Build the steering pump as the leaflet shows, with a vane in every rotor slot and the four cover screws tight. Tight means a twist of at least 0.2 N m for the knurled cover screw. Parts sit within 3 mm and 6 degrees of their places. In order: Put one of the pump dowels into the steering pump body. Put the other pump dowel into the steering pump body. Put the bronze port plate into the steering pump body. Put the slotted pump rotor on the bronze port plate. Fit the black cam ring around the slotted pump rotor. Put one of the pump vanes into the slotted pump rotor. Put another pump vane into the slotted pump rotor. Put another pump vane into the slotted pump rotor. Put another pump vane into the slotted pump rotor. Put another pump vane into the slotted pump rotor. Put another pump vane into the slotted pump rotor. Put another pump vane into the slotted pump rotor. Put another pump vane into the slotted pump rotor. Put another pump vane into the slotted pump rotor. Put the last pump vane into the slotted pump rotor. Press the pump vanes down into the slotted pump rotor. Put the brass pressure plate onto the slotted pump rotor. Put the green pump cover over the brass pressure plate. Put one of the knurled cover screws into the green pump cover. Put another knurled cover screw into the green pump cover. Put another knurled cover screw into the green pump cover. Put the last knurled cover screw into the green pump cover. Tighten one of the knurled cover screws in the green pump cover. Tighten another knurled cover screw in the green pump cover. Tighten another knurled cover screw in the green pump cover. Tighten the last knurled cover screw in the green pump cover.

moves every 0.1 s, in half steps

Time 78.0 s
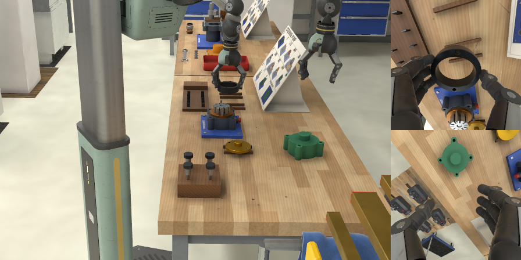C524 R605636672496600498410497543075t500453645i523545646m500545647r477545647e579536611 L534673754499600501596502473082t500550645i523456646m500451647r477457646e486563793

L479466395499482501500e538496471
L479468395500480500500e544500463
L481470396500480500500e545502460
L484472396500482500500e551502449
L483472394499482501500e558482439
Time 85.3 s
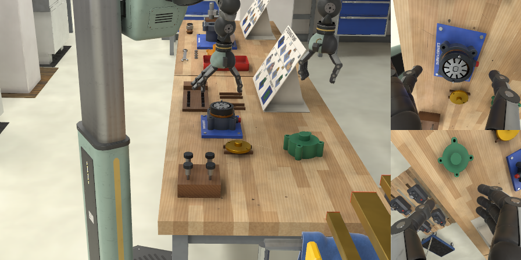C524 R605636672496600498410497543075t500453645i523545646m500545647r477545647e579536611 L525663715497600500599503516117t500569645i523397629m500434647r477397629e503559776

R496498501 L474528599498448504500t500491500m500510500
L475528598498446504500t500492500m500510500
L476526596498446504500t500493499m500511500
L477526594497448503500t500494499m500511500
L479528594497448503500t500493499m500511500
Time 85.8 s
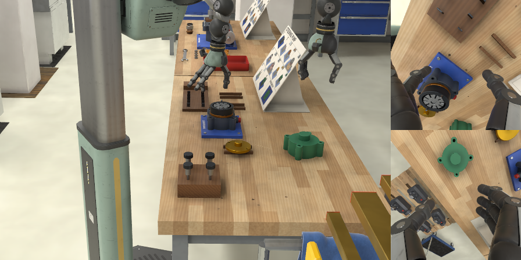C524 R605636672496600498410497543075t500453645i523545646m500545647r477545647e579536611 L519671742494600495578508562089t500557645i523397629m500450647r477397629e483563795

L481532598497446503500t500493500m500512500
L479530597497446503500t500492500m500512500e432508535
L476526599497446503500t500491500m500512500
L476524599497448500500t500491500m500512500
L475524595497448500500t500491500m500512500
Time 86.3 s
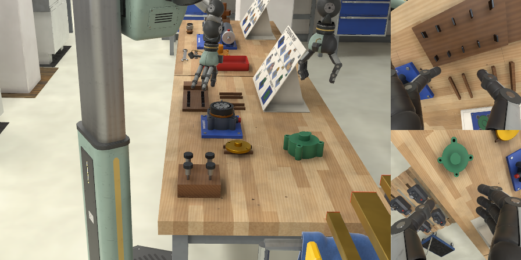C524 R605636672496600498410497543075t500453645i523545646m500545647r477545647e579536611 L514679769496599489537512592062t500547645i523397629m500468647r477397629e463566805

L475526592496448501500t500491500m500512500
L476530584497454500500t500490500m500512500
L481532563497464500500t500489500m500505500
L488526535499480499500t500489500m500505500
L496514514501492499500t500488500m500504500
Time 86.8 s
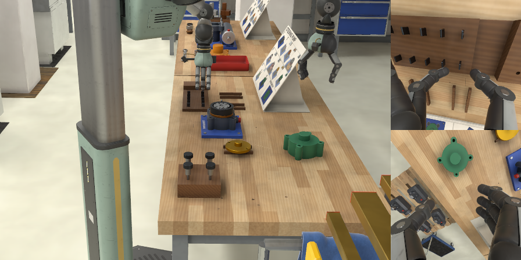C524 R604636673496600498410497543075t500453645i523545646m500545647r477545647e579536611 L509688789500599485501515599035t500533645i523397629m500481647r477397629e451570808

Lt500488500m500503500
Lt500488500
L499498496500500500500t500492497i500501501m500513495r500501501
Lt500499500i500501500m500501500r500501500
Lt500498500i500501500m500498501r500501500
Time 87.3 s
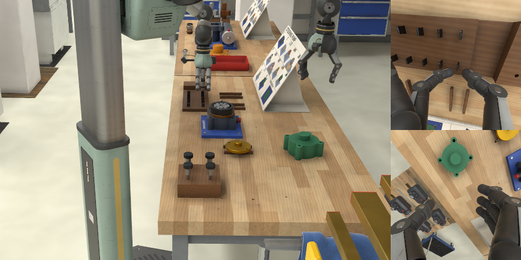C524 R604636672496600498410497543075t500453645i523545646m500545647r477545647e579536611 L509688789500599485499515599012t500520644i523398630m500490645r477398630e451571808

L497506500t500494499i500501501m500505498r500501501
L496512498500498500500t500484494i500503503m500521489r500503503
L496516498t500499501i500499499m500497501r500499499
L499514499t500503502e513502496
L499510499m500485507
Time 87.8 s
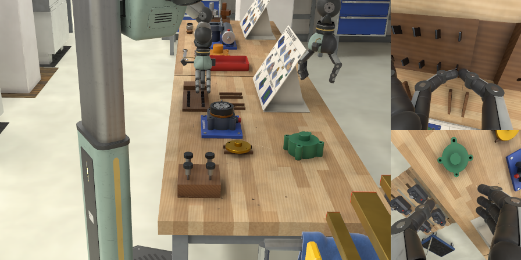C524 R604636672496600498410497543075t500453645i523545646m500545647r477545647e579536611 L509691789500599485498515599002t500515644i523399630m500496641r477399630e452571807

Lm500485507
Lm500483507
Lm500481508
Lm500482507
Lm500499500
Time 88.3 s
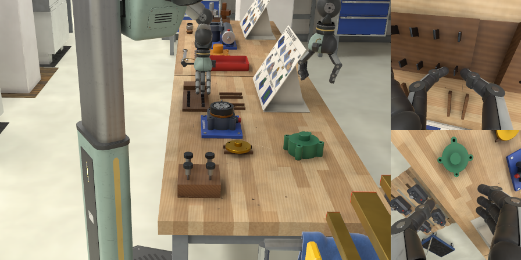C524 R605637673496600498410497543075t500453645i523545646m500545647r477545647e579536611 L509692789500599485499515599021t500517645i523397629m500478649r477397629e453572807

L497504497m500505498
L496508496m500506498
L496508496t500502501m500504499
Lt500502501
hold
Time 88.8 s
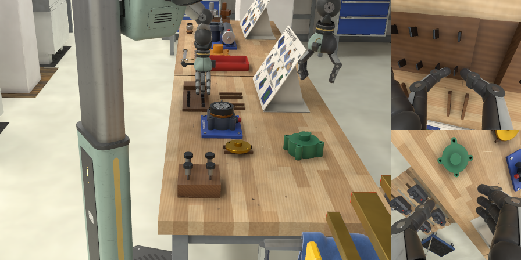C524 R604636672496600498410497543075t500453645i523545646m500545647r477545647e579536611 L509693789501599486498514599016t500516644i523397629m500483647r477397629e453572807

Lt500503501
L496508496t500501501m500502500
Lt500497501m500505500
L496506496
Lm500505500
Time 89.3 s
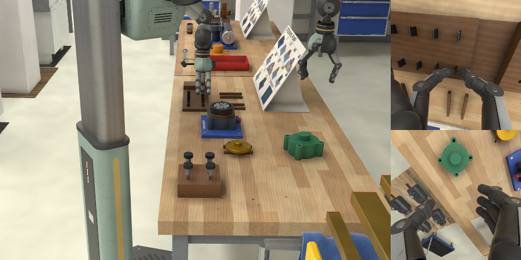C524 R604636672496600498410497543075t500453645i523545646m500545647r477545647e579536611 L509693789500599486498514599009t500514644i523397629m500488647r477397629e453572807

Lt500497501m500505500
Lt500497501m500505500
Lt500497501m500505500
Lt500496501m500505500
Lt500501500m500502499
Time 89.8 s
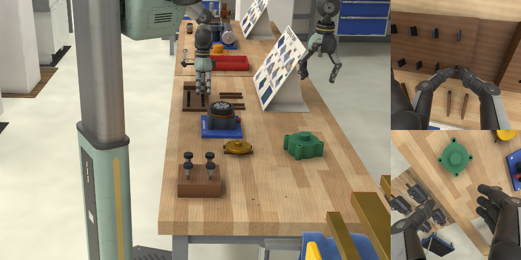C524 R604636672496600498410497543075t500453645i523545646m500545647r477545647e579536611 L509693789501599486498514599000t500510645i523397629m500492648r477397629e453572807

Lt500489494i500502502m500520489r500502502
Lt500478487i500504504m500535475r500504504
L496502496t500470480i500506505m500543464r500506505
L496482496t500472482i500506505m500542465r500506505
L496460493i500506505r500506505
